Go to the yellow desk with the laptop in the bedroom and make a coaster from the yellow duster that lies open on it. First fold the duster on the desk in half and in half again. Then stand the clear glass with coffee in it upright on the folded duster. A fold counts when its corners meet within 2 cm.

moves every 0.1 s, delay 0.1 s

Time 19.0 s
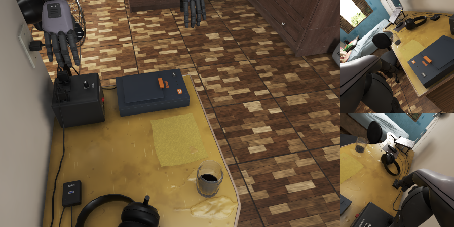C549 R429616413500600500520500402096t515488623i526605624m505606625r484606622l460602603e379555505 L515627483500600500480500598096t515512623i526395624m505394625r484394622l460398603e483566582

hold
B501504500
B503513501
B506525501
B509537501
B512547502
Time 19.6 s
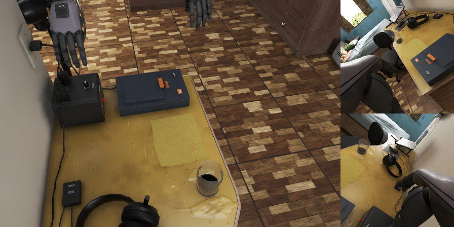C549 R437616413500600500521500402096t515488623i526605624m505606625r484606622l460602603e384555504 L522627483500600500479500598096t515512623i526395624m505394625r484394622l460398603e489566582

B514555503
B515559503
B515561502
B515559502
B514556502
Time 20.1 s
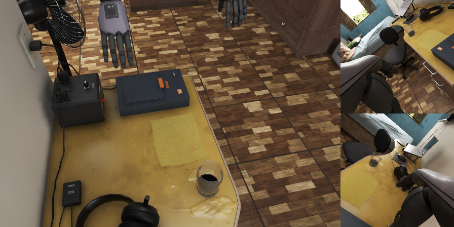C549 R471616412500600500522500402096t515488623i526605624m505606625r484606622l460602603e415555503 L556627483500600500478500598096t515512623i526395624m505394625r484394622l460398603e519566582

B513550502
B510542502
B507530501
B504518501
hold
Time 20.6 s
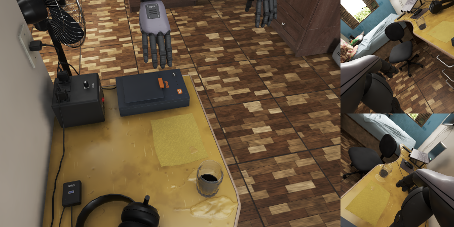C549 R495616412500600500522500402096t515488623i526605624m505606625r484606622l460602603e442555502 L580627483500600500478500598096t515512623i526395624m505394625r484394622l460398603e545566582

hold
hold
hold
hold
hold
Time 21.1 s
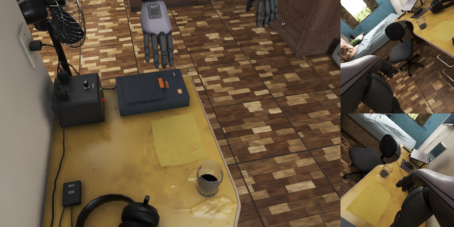C549 R495616412500600500522500403096t515488623i526605624m505606625r484606622l460602603e443555502 L580627484500600500478500597096t515512623i526395624m505394625r484394622l460398603e546566582

hold
R500500499
R499499496498501500500
R497497492496503500500
R496495487494505501500
R495492482491506501500
R494489477488506500500
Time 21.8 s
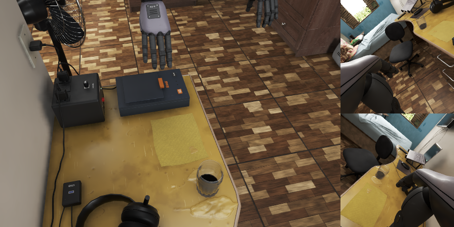C549 R494615408499600495518495402096t515488623i526605624m505606625r484606622l460602603e443555501 L580627484500600500478500597096t515512623i526395624m505394625r484394622l460398603e546566582

R493486473486506500500
R493482470483507500500
R495477468481506499500
R497473467479504497500
R500468467478502496500
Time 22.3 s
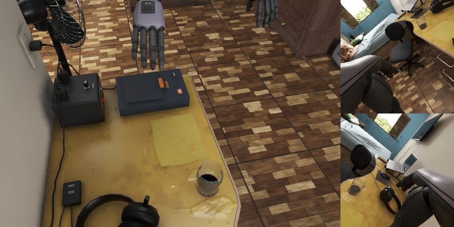C549 R491606392498594467506467406096t515488623i526605624m505606625r484606622l460602603e444552498 L580627484500600500478500597096t515512623i526395624m505394625r484394622l460398603e546566582

R504463468477499496500
R508461472477495495500
R512459475478491495500
R516460481481487495500
R522461486483484495500
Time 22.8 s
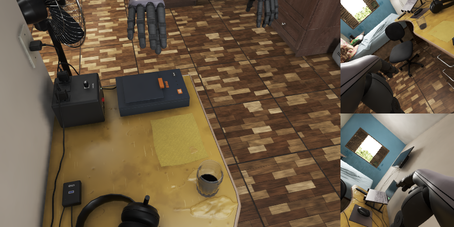C549 R494585374509573432506431427096t515488623i526605624m505606625r484606622l460602603e446548494 L580627484500600500478500597096t515512623i526395624m505394625r484394622l460398603e546566582

R523468492487481496500
R525473497492479498500e504490491
R523481501496478500500e506489492
R524487506501478503500e505489491
R518495508506480505500e504489491
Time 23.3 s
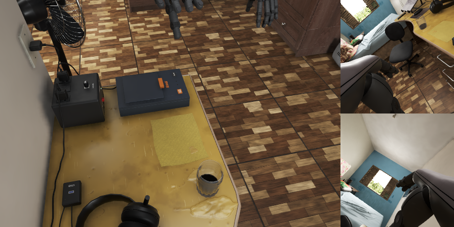C549 R509568370540557428525418449096t515488623i526605624m505606625r484606622l460602603e448542488 L580627484500600500478500597096t515512623i526395624m505394625r484394622l460398603e546566582

R513500509511482507500
R506506509514485510500
R499509508516489512500
R492511507518493513500
R487509506519498514500
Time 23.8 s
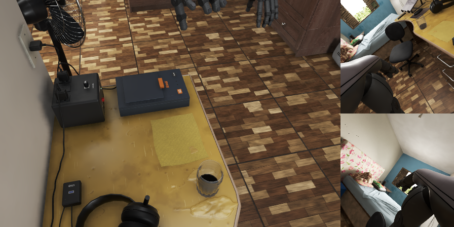C549 R515570376549576456553435446096t515488623i526605624m505606625r484606622l460602603e450536484 L580627484500600500478500597096t515512623i526395624m505394625r484394622l460398603e546566582

R482508505518502515500
R479506503516504515500
R477505502514507514500
R476502501513509513500
R477500501511510512500
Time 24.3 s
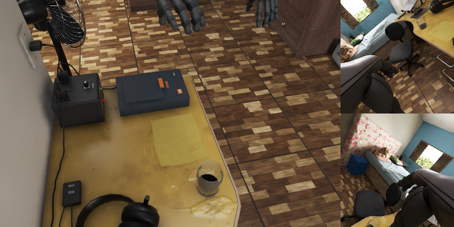C549 R504575379525595483563471428096t515488623i526605624m505606625r484606622l460602603e451531480 L580627483500600500478500597096t515512623i526395624m505394625r484394622l460398603e546566582

R479497500509510511500
R481497501507509510500
R485497500505508508500
R488497500503506506500
R493498500502504504500
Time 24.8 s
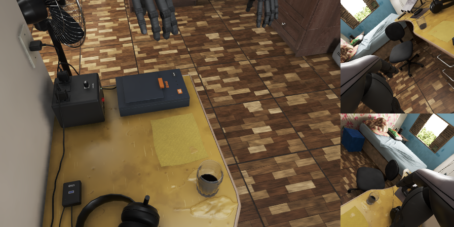C549 R492574380504600497552495415096t515488623i526605624m505606625r484606622l460602603e452527478 L580627484500600500478500597096t515512623i526395624m505394625r484394622l460398603e546566582

R496500500
hold
hold
hold
Rt500502501i500498501m500497500r500497500l500498501 L494495490500501500500t500498501i500502501m500503500r500503500l500502501
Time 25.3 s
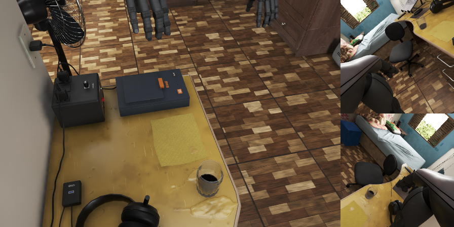C549 R490573380501600498549498413096t515488623i526605624m505606625r484606622l460602603e452527478 L580627484500600500478500597096t515512623i526395624m505394625r484394622l460398603e546566582

Rt500506501i499494501m500494500r501494500l501496502 L488489480500502500500t500494501i499506501m500506500r501506500l501504502
R499499500t500509501i499491501m500491500r501491500l501494503 L482483470500502500500t500491501i499509501m500509500r501509500l501506503
Rt500510501i499490500m500490500r501490500l501494503 L478480465500503500500t500490501i499510500m500510500r501510500l501506503
R500500500t500510500i499490500m500489500r501490500l501494503 L475478460500503500500t500490500i499510500m500511500r501511500l501506503
Rt500511500i499490500m500489500r501489500l501493503 L476477460500503500500t500489500i499510500m500511500r501511500l502507503
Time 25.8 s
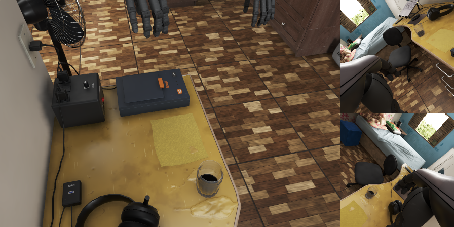C549 R489573380501600498549498413081t515498625i525594626m505596625r485595622l462595607e452527478 L571619470500600500482500598081t515501625i525406626m505405625r485405622l462405607e540569571

Rt500511500i499490500m500489500r501489500l502492502 L475476459500504500500t500489500i499510500m500511500r501511500l502508502
Rt500511500i499490500m500489500r501489500l502491501 L475477459500504500500t500489500i499510500m500511500r501510500l502509501
Rt500506500i499494500m500493500r501494500l502492500 L476478460500503500500t500494500i499506500m500507500l502508500
Rt500508500i500496500m500498500r500495500l501493500 L476477459499503500500t500492500m500502500r500505500l501507500
Rt500499500i500499500m500499500r500499500l500498500 L475477459499503500500t500501500m500501500r500501500l500501500
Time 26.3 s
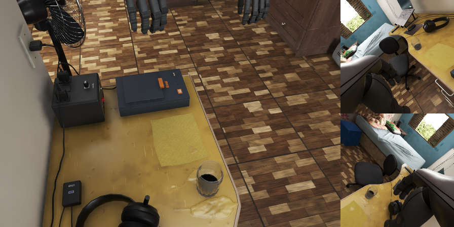C549 R490573380501600498549498413052t515513624i524580626m505580625r486580622l465582609e452527478 L558607447500600500488500599052t515487625i523420626m505420625r486420622l465418609e528569548

Rt500501500i500496500m500496500r500496500l501497500 L475477459500504500500t500499500i500504500m500504500r500503500l501503500
Ri500499500m500499500l501497500 L475477460500504500500t500499500i500502500m500501500l501503500
Rt501514498i499493499m500497499r500498500 L476477461500503500500t501484498i499508499m500503499
Rt500501500i500499500m500499500 L475477460499503500500t500499500i500502500m500501500
Rt500501500i500499500m500499500 L475476459499503500500t500498500i500502500
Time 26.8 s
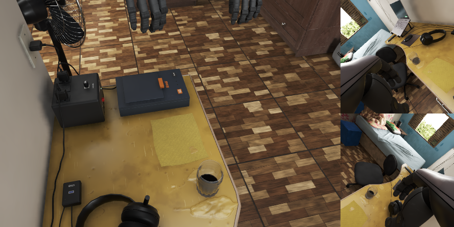C549 R490573380501600498549498413041t516520624i523575625m505578625r487577622l466577609e452527478 L545594425500600500494500600039t516478624i523425625m505423625r487423622l466423609e518561526

Rm500499500 L475477459499504500500t499505500i500498500
Rm500499500 L476478460499504500500m500501500
L476477460500503500500t500502500
L475477460500503500500
L478478463499503500500
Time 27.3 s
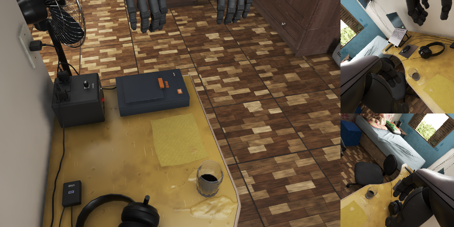C549 R490573380501600498549498413043t515518624i523576625m505576625r487577622l466577609e452527478 L531582403500600499501501600043t515482624i523424625m505424625r487423622l466423609e513546506

L479480466499503500500
L484484473499502500500
L488490481499501500500
L494496491
hold
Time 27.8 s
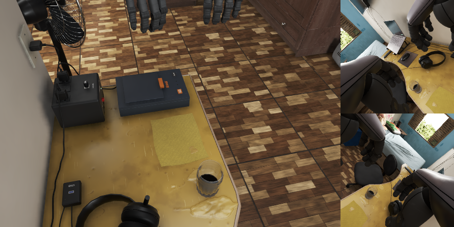C549 R490573380501600498549498413043t515518624i523576625m505576625r487577622l466577609e452527478 L522573388500600499505501600044t515483624i523424625m505424625r487423622l466423609e512528492

hold
hold
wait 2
R500501500
R500503500e500503500 L500503500e500503500
R500506500e500507500 L500507500e500507500
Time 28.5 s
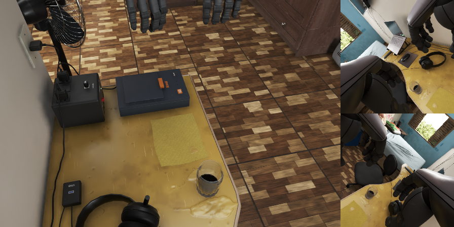C549 R490573380501600498549498413043t515518624i523576625m505576625r487577622l466577609e452527478 L522573388500600498505502600044t515483624i523424625m505424625r487423622l466423609e512528492

R500510500e500511500 L500510500e500511500
R500513500e500514500 L500513500e500514500
R500516500e500517500 L500516500e500517500
R500520500e500519500 L500519500e500519500
R500523500e500521500 L500523500e500521500
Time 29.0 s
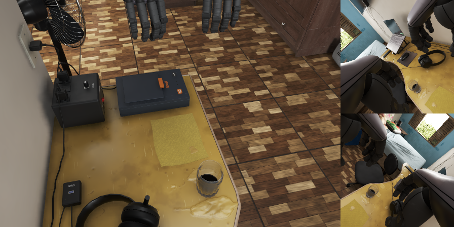C549 R490579380501600498549498413043t515518624i523576625m505576625r487577622l466577609e452533478 L522580388500600498505502600044t515483624i523424625m505424625r487423622l466423609e512534492

R500524500e500521500 L500525500e500521500
R500525500e500521500 L500525500e500522500
R500523500e500521500 L500522500e500521500
R500521500e500522500 L500521500e500521500
R500520500e500521500 L500520500e500521500
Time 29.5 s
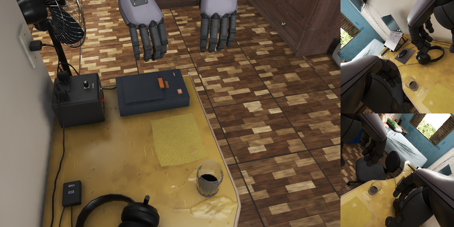C549 R490593380501600498549498413043t515518624i523576625m505576625r487577622l466577609e452545478 L522593388500600498505502600044t515483624i523424625m505424625r487423622l466423609e512546492

R500520500e500521500 L500520500e500521500
R500520500e500521500 L500520500e500521500
R500522500e500522500 L500521500e500521500
R500523500e500521500 L500522500e500521500
R500521500e500521500 L500521500e500521500
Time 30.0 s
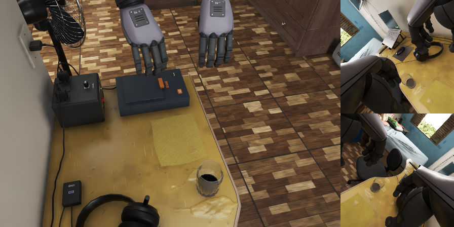C549 R490604380501600498549498413043t515518624i523576625m505576625r487577622l466577609e452556478 L522604388500600498505502600044t515483624i523424625m505424625r487423622l466423609e512557492

R500520500e500521500 L500521500e500521500
R500520500e500521500 L500520500e500521500
R500522500e500521500 L500521500e500521500
R500522500e500521500 L500521500e500521500
R500520500e500521500 L500521500e500520500
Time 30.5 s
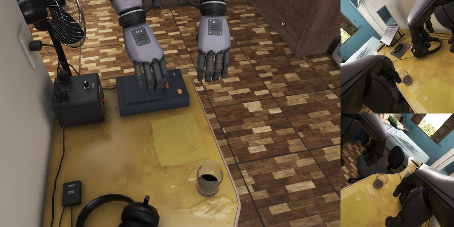C549 R490616380501600498549498413043t515518624i523576625m505576625r487577622l466577609e452568478 L522616388500600498505502600044t515483624i523424625m505424625r487423622l466423609e512569492

R500519500e500520500 L500519500e500520500
R500520500e500521500 L500520500e500521500
R500521500e500521500 L500521500e500521500
R500520500e500521500 L500520500e500521500
R500521500e500521500 L500521500e500521500
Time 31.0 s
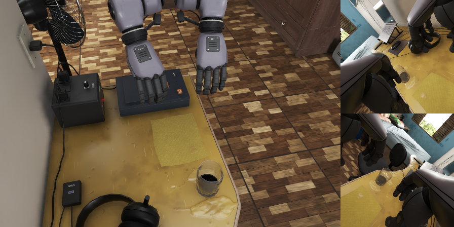C549 R490627380501600498549498413043t515518624i523576625m505576625r487577622l466577609e452579478 L522627388500600498505502600044t515483624i523424625m505424625r487423622l466423609e512580492

R500522500e500521500 L500522500e500521500
R500521500e500520500 L500521500e500520500
R500520500e500520500 L500520500e500520500
R500519500e500520500 L500519500e500520500
R500520500e500521500 L500520500e500520500
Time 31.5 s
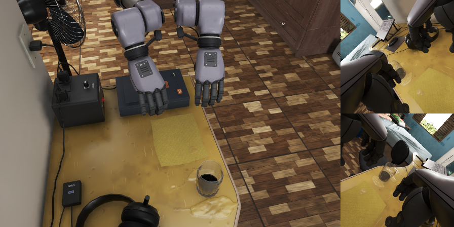C549 R490638380501600498549498413043t515518624i523576625m505576625r487577622l466577609e452590478 L522639388500600498505502600044t515483624i523424625m505424625r487423622l466423609e512591492

R500520500e500521500 L500520500e500521500
R500521500e500521500 L500521500e500521500
R500520500e500521500 L500520500e500521500
R500521500e500521500 L500521500e500521500
R500522500e500521500 L500522500e500521500
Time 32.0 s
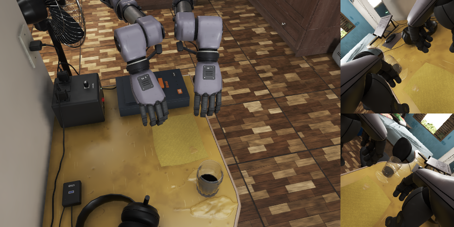C549 R490650380501600498549498413043t515518624i523576625m505576625r487577622l466577609e452602478 L522650388500600498505502600044t515483624i523424625m505424625r487423622l466423609e512603492

R500520500e500521500 L500520500e500520500
R500520500e500520500 L500519500e500520500
R500521500e500521500 L500520500e500521500
R500519500e500520500 L500519500e500520500
R500516500e501520500 L500517500e500520500
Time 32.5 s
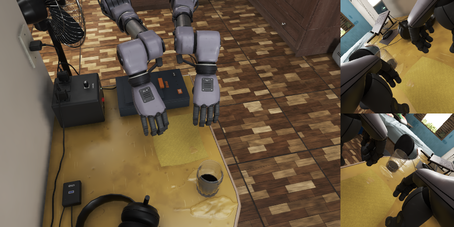C549 R490661380501600498549498413043t515518624i523576625m505576625r487577622l466577609e452613478 L522661388500600498505502600044t515483624i523424625m505424625r487423622l466423609e512614492

R500512500e501518500 L500513500e500518500
R500508500e501512500 L500509500e500512500
R500506500e500506500 L500506500e500506500
hold
hold
